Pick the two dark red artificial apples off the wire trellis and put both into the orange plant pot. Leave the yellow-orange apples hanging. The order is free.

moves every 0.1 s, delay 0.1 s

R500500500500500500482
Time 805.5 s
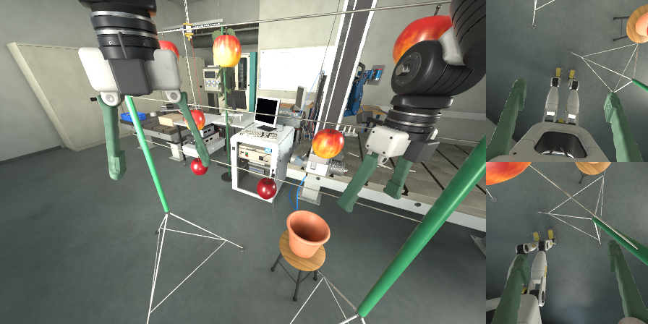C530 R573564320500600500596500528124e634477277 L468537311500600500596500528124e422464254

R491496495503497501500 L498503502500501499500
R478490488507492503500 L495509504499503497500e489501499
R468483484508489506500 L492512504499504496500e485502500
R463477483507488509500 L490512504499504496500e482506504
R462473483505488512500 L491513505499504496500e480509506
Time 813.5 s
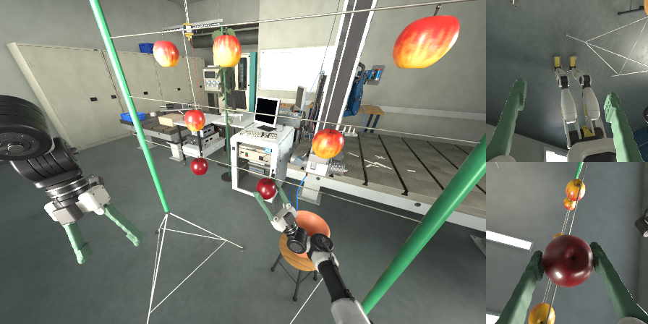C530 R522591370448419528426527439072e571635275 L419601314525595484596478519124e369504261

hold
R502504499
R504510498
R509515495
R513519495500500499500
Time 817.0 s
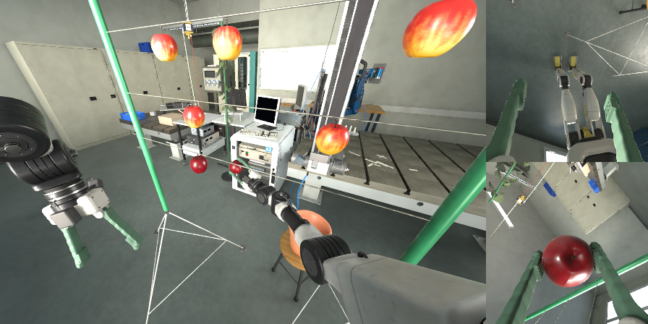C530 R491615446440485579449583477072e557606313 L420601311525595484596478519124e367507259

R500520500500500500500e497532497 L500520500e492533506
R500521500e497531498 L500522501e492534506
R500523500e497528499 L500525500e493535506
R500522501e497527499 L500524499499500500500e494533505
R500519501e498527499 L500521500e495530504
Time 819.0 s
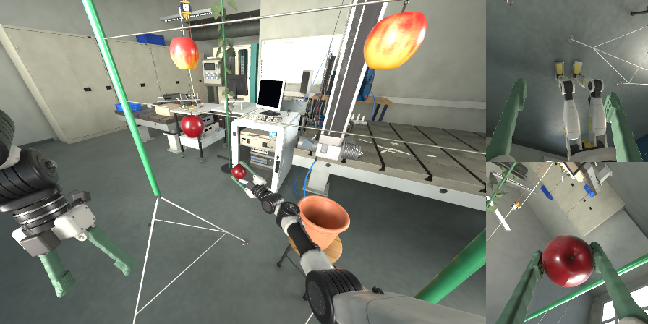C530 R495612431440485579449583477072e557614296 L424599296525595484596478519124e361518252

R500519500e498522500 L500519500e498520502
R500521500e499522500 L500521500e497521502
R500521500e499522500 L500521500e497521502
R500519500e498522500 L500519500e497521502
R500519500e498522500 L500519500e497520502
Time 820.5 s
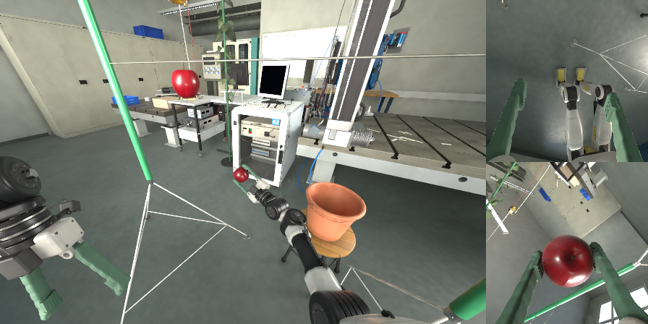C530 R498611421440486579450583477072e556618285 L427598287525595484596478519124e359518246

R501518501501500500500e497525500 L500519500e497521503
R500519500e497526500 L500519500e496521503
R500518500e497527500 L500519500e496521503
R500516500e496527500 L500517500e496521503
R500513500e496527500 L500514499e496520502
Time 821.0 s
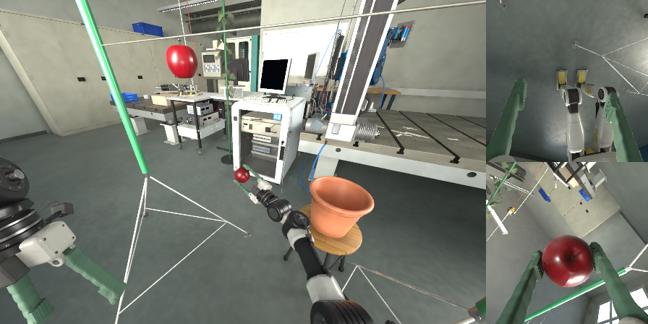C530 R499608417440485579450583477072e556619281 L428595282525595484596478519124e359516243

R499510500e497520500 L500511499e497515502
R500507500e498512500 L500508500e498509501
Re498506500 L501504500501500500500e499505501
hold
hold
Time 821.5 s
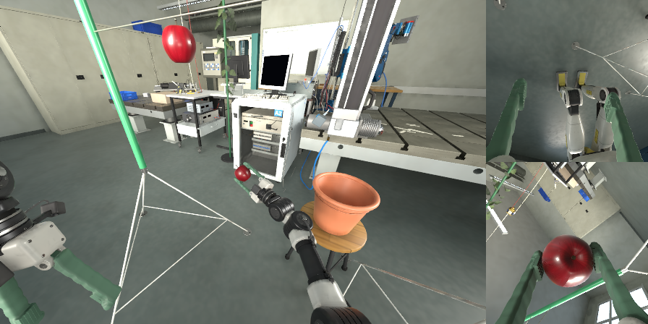C530 R500604414440485579450583478072e555621278 L429591280525596485596478519124e358515241

R500501500
hold
hold
R500504500 L499504500
R500512500e500511500 L499511500e499510503
R500521501e499522500 L500518501499500500500e498519505
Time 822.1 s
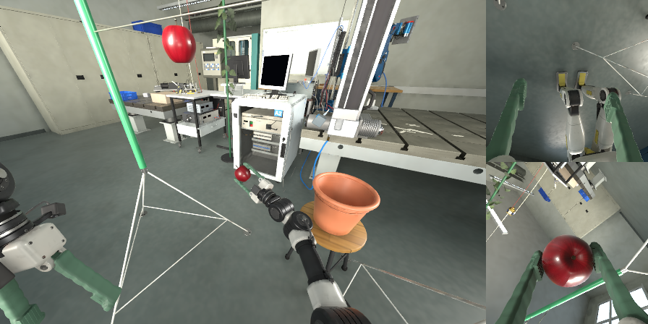C530 R500605414440485579449583478072e555621278 L429592280525595485596478519124e358516241

R500524501e498527500 L500522501e497523505
R500517500e497525500 L500519501e497521503
R500509499e498519500 L500512499e497515502
R500502499 L500504499501500500500
L500500499
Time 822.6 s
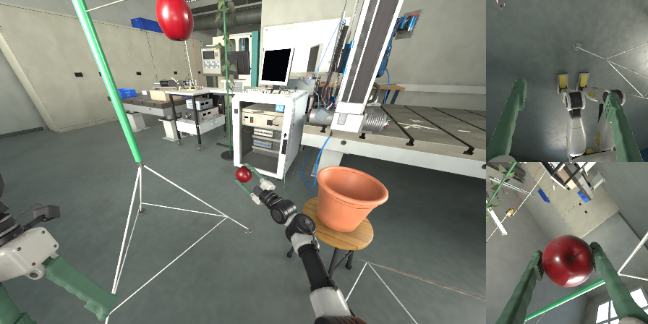C530 R501603411440485579450583477072e555622275 L430590276525595484596478519124e358515239

hold
hold
hold
R513501509501497495500
R526501519502495489500
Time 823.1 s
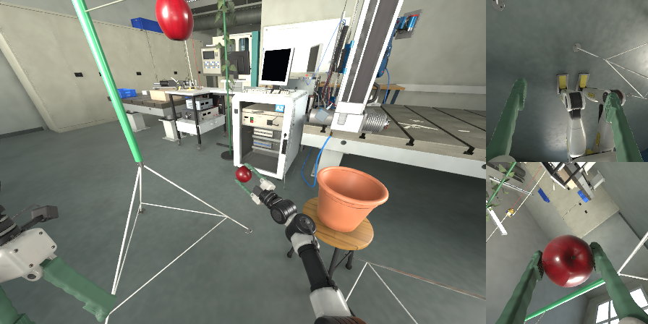C530 R501603411439485578450584477072e555622275 L430590276526595485596477519124e357515239

R533501523500498485500
R533500522499504484500 L500500500
R532498521499509486500 L500500500
R532497520499513488500
R533497518498516489500
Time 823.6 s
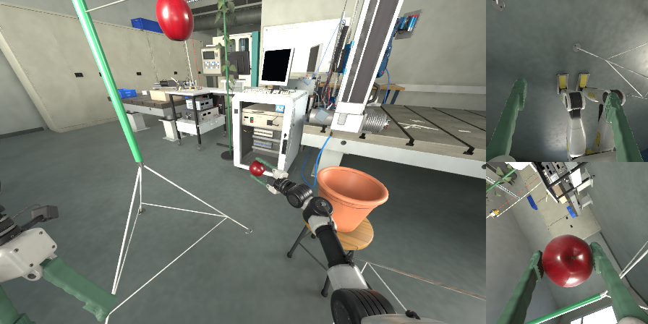C530 R519603423442501582473594479072e569618286 L430590276525595485596478519124e357515239

R533495515498517490500
R533493511498517492500
R534492508497517493500
R536492505496518494500
R537492503495518495500
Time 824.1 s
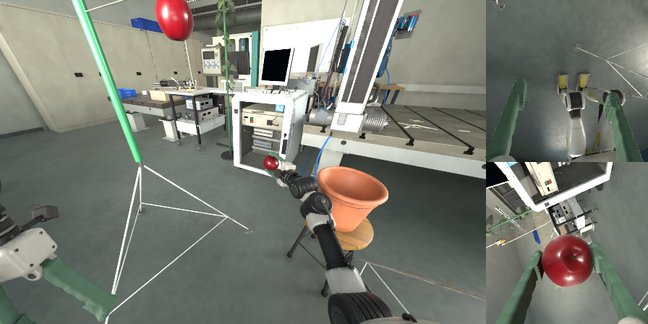C530 R538599430471513595483597482072e567619285 L430590276525595484596478519124e357515239

R540492500494518496500e497498502
R543491498492517497500e501496506
R545491495490516498500e503493511
R545492493489516499500e507490516
R547492491487515500500e513486520
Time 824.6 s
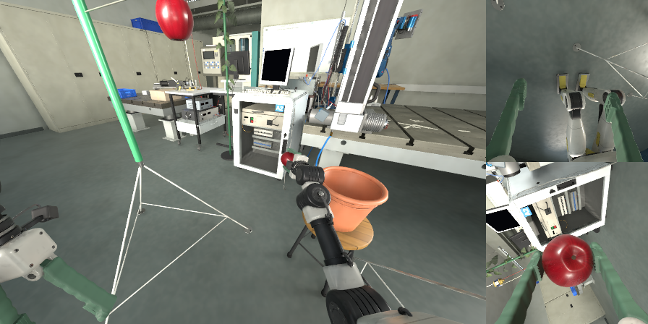C530 R561594429501528596482595473072e566617287 L430590276526595485596478519124e357515239

R548492490486513502500e520482524
R548492488485512504500e528479527
R548494486484510505500e535476528
R548496485483508506500
R547497484483506506500
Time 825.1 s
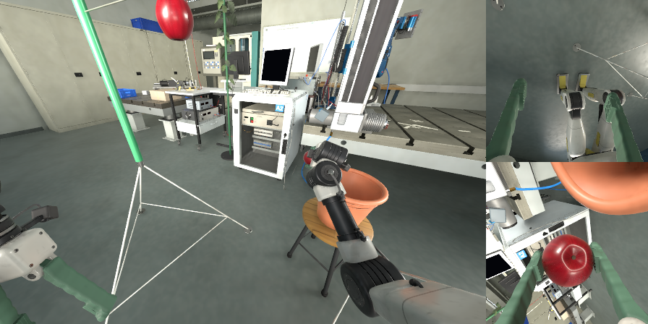C530 R587590422518553583469583454072e579608299 L430590276526595485596477519124e357515239

R545500482482505507500
R542503482483504508500
R538504482484502508500
R532504483486501507500
R519502490492501504500
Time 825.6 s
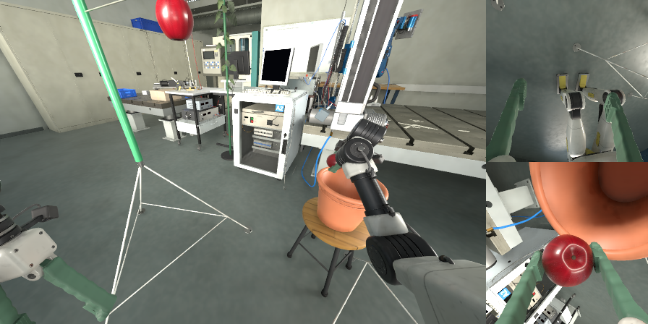C530 R610591413514578561456561434072e596596307 L430590276526595485596477519124e357515239

hold
hold
R502517500495500504500
R504534499490500509500
R503543499489500511500
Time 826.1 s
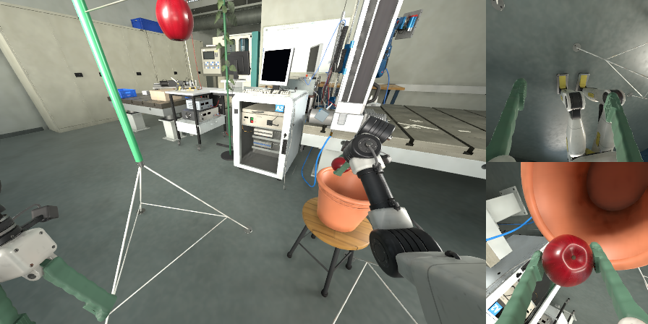C530 R614597411509584553451550429072e598593309 L430590276525595485596478519124e357515239

R503545498489500511500
R503548496488500510500
R503550495488500509500
R502550494490501509500
R501550493490501508500
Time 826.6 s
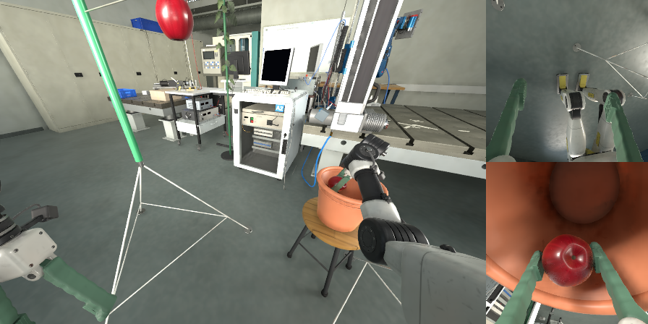C530 R615624409490594533444522420072e591590312 L430590276525595485596478519124e357515239

R501548493491501507500
R500546493492501507500
R499543494493501506500
R498539495494501504500
R498532496495501503500
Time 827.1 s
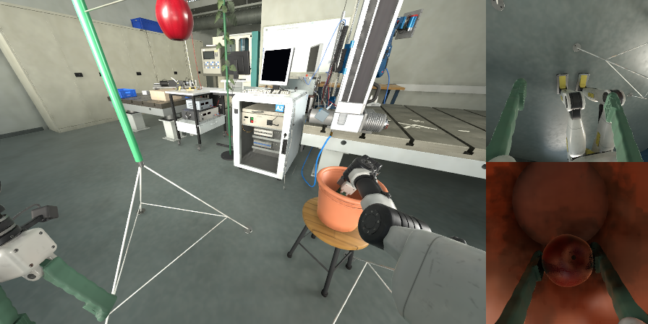C530 R615650406477596517441500419072e592583316 L430590276525595485596478519124e357515239

R498526498497501503500
R499518501
R500510503500501500500
R500505503
hold
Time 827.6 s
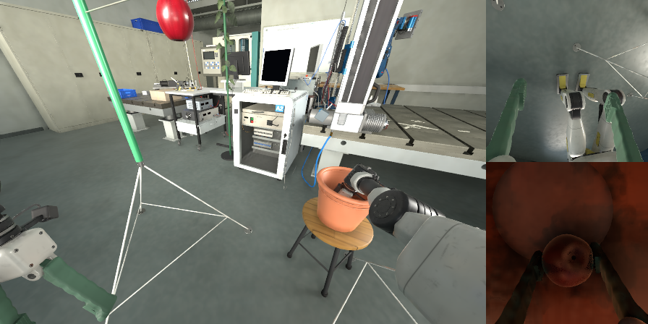C530 R614659406474596513440495420072e598575319 L430590276526595485596477519124e357515239

hold
R500505500
hold
R500505500500500500520
hold
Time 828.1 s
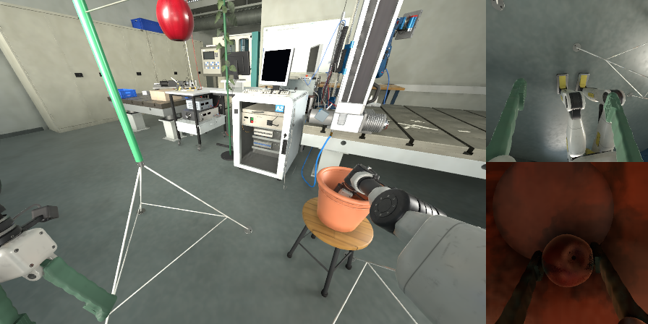C530 R614659406474596513440495420072e598574319 L430590276526595485596477519124e357515239

hold
hold
hold
hold
R501498499
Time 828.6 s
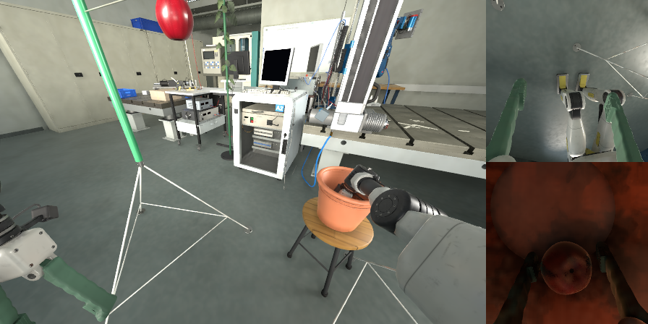C530 R614660406474596513440495420092e599574319 L430590276525595485596478519124e357515239

R503489498
R506478497500499499500
R508469497501498499500
R508463497502497498500
R505460499503496497500
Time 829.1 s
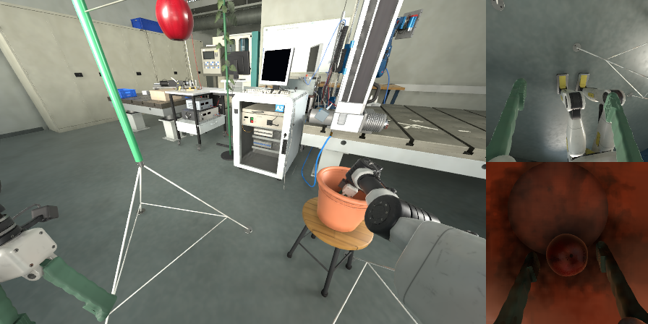C530 R617649404475596515441497419092e596578318 L430590276525595485596478519124e357515239

R502458502505494497500
R500456504506493496500
R498455505508493494500
R496455506509493494500
R494456506509493494500
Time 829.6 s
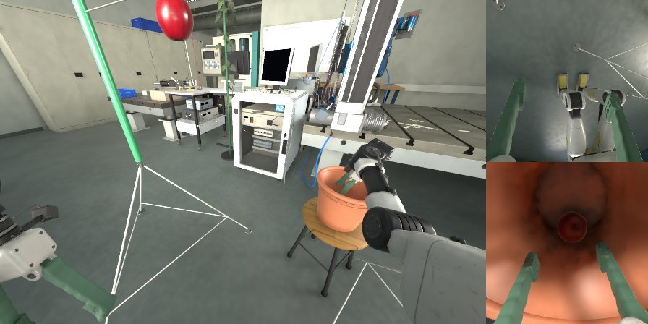C530 R617625406482595525451513414092e594584315 L430590276525595484596478519124e357515239

R494456506510493493500
R493458505511493492500
R493460505511493492500
R493465504510493493500
R495480502506496496500
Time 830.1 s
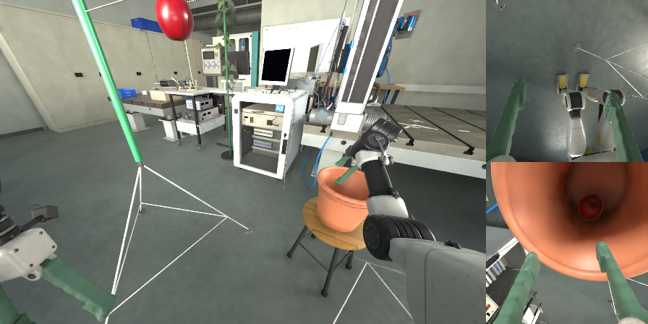C530 R613602409491590542467537413092e594587313 L430590276525595484596478519124e357515239

hold
R500500501
hold
hold
hold
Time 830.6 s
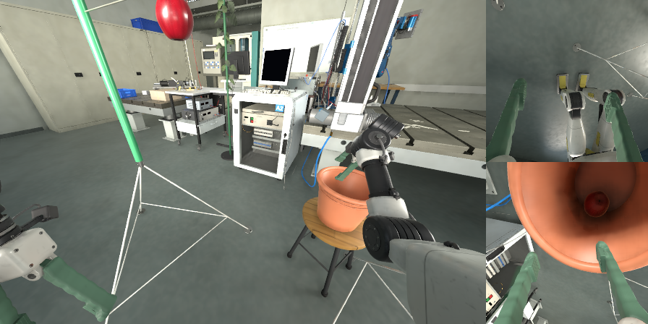C530 R612598409492589545469541414092e594588313 L430590276525595485596478519124e357515239

R488490501505498496514
R476480503509495491500
R469474503511494490500
R468473502512494490500
R467472500512493490500
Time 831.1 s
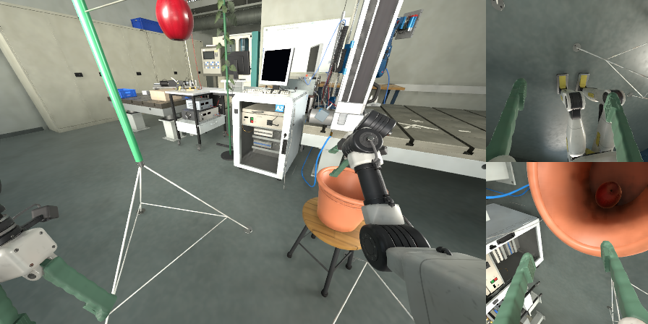C530 R602589410499583556481555419106e592592311 L430590276525595484596478519124e357515239

R465470499512493490500
R464468497512492490500
R464468495511491490500
R464467493511490491500
R463466492511490491500
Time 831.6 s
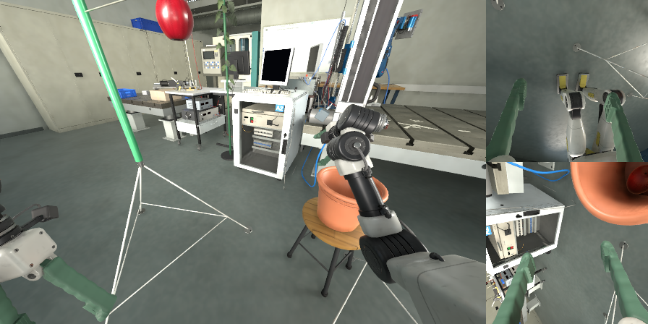C530 R582572408505567574506574433106e592595309 L430590276525595484596478519124e357515239

R462465490511490490500
R462464488511489490500
R462464486511488491500
R462464485510488491500
R463465483509489490500
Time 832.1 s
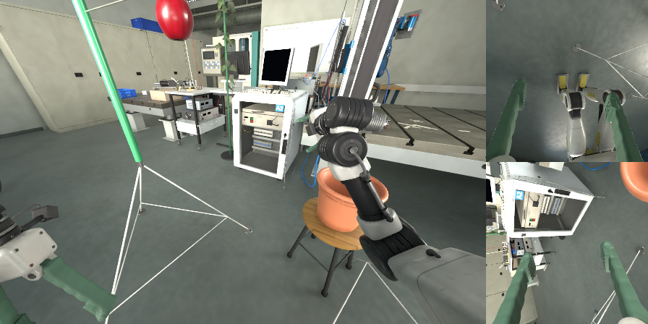C530 R561552402500550587532582453106e593593310 L430590276525595484596478519124e357515239

R463465482509489490500
R463464481509488490500
R463465481509488489500
R464466480509489489500
R464466479508489490500
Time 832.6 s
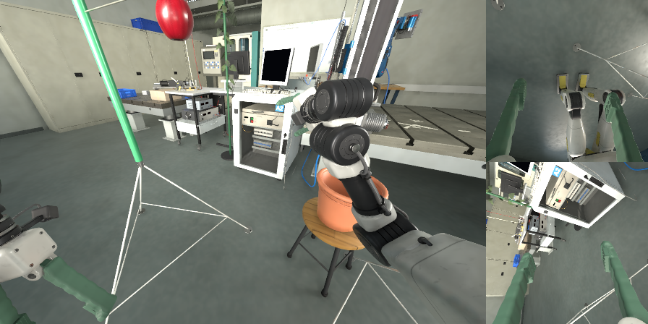C530 R540533391490535593557579477106e589586315 L430590276525595484596478519124e357515239

R463466478508489489500
R463466478508489489500
R464466478508490489500
R463467477508491488500
R463468477508491488500
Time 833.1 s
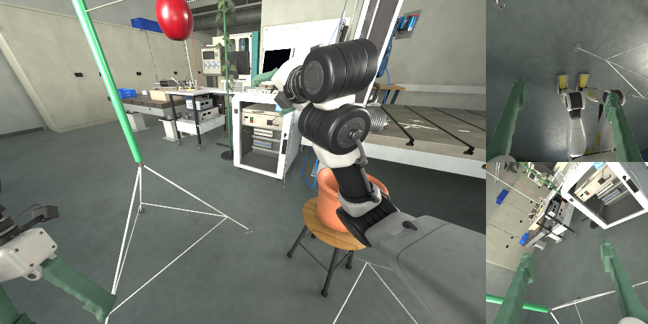C530 R520514379478524595575566501106e578577320 L430590276525595484596478519124e357515239

R464468478508491488500
R464468478508492488500
R463468477508493488500
R463468477508494488500
R463469477508495488500
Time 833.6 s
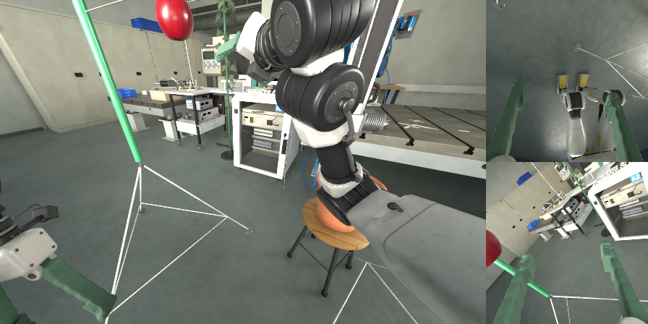C530 R500496366469516594587545521106e563563324 L430590276525595484596478519124e357515239

R464471478508496488500
R466473479508496489500
R467474480509497489500
R468475481509498488500
R470476483509499488500
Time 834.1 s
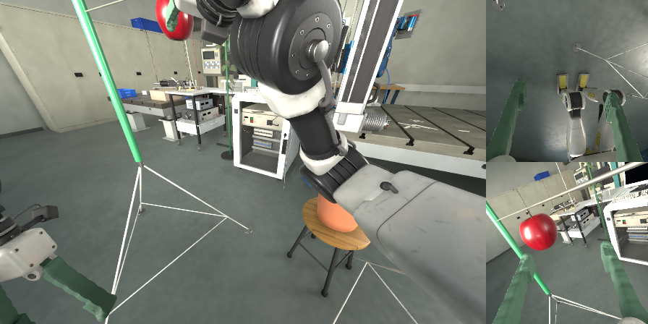C530 R480481354467508594593519531106e550546324 L430590276525595484596478519124e357515239

R474480485508500489500
R485488491505500494500
hold
R500500501500499500500
hold
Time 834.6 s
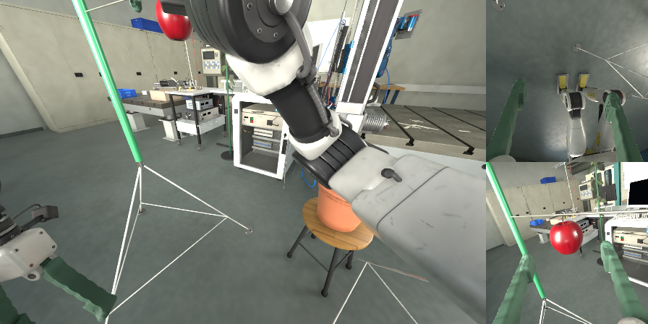C530 R472474349468503595595504532106e544535322 L430590276525595484596478519124e357515239

hold
R494500516
R488501533
R485503542
R485502541
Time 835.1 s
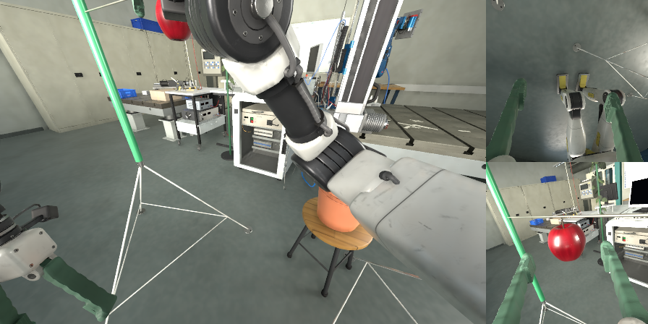C530 R468474359467504594595504532106e543537322 L430590276525595485596478519124e357515239

R488501534
R491501526501500500460
R495501516501500500460
R498500507501500501460
R500500502501499501460
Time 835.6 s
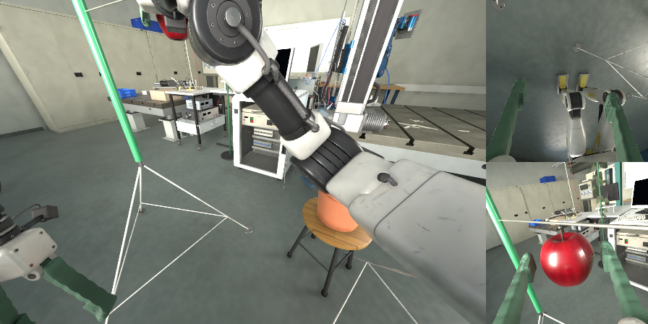C530 R463474373468503595595504532099e543538322 L430590276525595485596478519124e357515239

R500500500501499500465
hold
hold
hold
hold
R501504498
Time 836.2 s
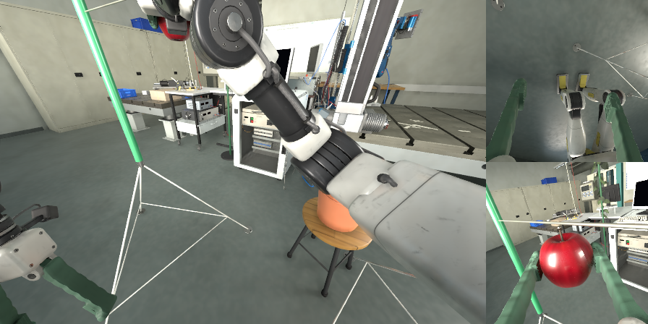C530 R463475373467502594594504533074e543539322 L430590276525595485596478519124e357515239

R502509495
R503515491
R506519487499501500500
R513524489498502501500
R520526495497503502500
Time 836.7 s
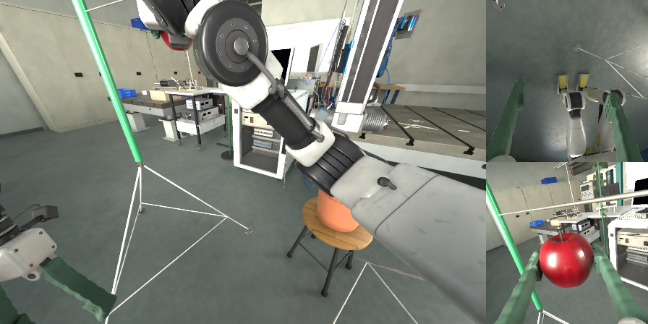C530 R464481369468502595595504532074e547541324 L430590276526595485596478519124e357515239

R527529502496504504500
R531531506494504505500
R535531509493505505500
R538532511493507506500
R541532513492508506500
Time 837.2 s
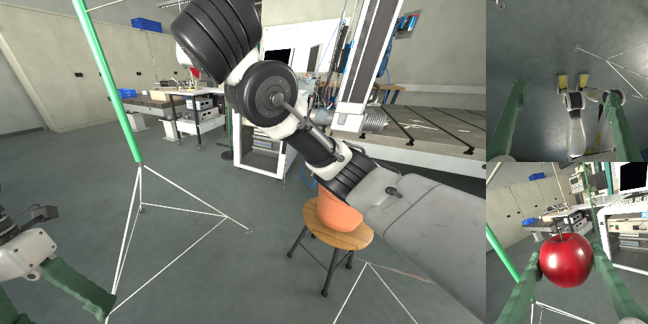C530 R480497370474508596596514525074e561551326 L430590276526595485596477519124e357515239

R542531514491507507500
R541531514491507508500
R542531515491508508500
R542530516491509508500
R542530516490509508500
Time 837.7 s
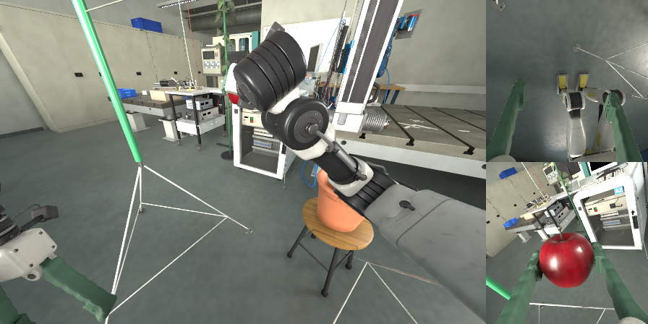C530 R503514378485521597595531509074e576562325 L430590276526595485596477519124e357515239

R543530516490509509500
R543530516490509510500e520518492
R542530516490509510500e519516492
R542529516490509510500
R542530516490510510500
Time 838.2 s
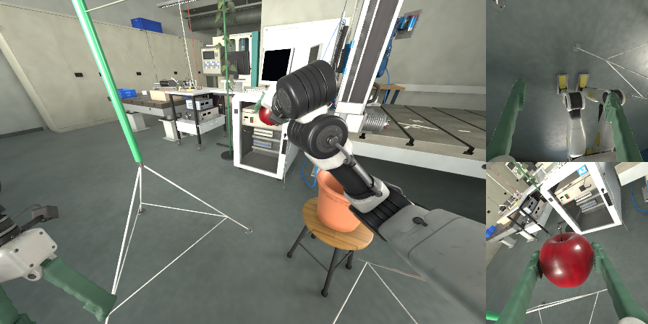C530 R526531387494537593587547487074e587574321 L430591276526595485596477519124e357515239

R542530517491510510500
R542529516491510510500
R542529516490511510500
R542529516491511510500
R541530515491511510500
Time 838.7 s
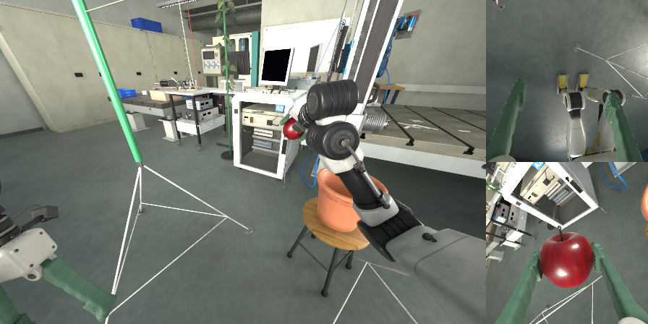C530 R550548396501554584572558462074e592584316 L430591276526595485596478519124e357515239

R542530515491511510500
R542529514491511510500
R542530513491512510500
R542530513491512510500
R543529511491512510500
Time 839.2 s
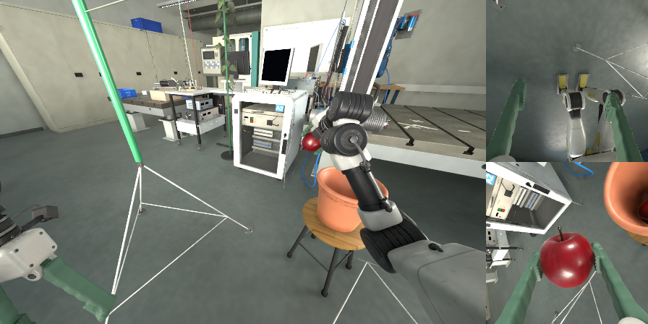C530 R573565404505568573549562438074e593590312 L430591276526595485596478519124e357515239

R543529509491512509500
R543529508491512509500
R542528507490512509500
R540526505490511509500
R538525503491511509500
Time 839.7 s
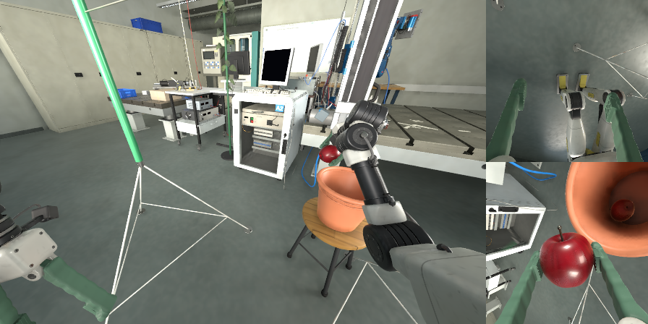C530 R597581409505582557521555419074e595590312 L430591276525595485596478519124e357515239

R535523502491511508500
R530519501492509507500
R518511500495505504500
hold
hold
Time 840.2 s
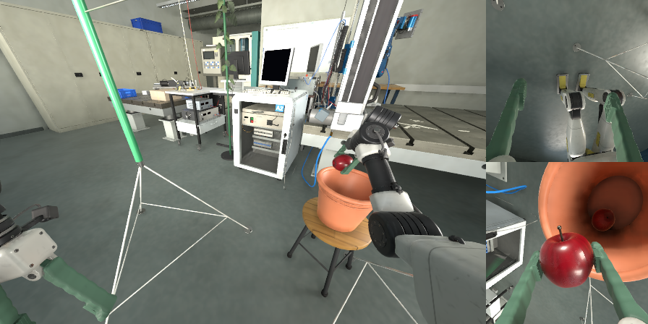C530 R614593410500590544500544410074e597584314 L430590276525595485596478519124e357515239

hold
R505516500496505502500
R510532499492509504500
R513541498490511505500
R514544496490511504500
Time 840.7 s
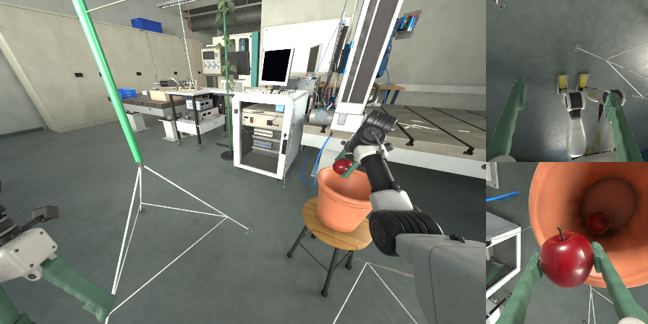C530 R616600410501593538492538408074e598584315 L430591276525595485596478519124e357515239

R514546493490511503500
R514548492491511502500
R514550491491511502500
R513550489491511501500
R512547487492510500500
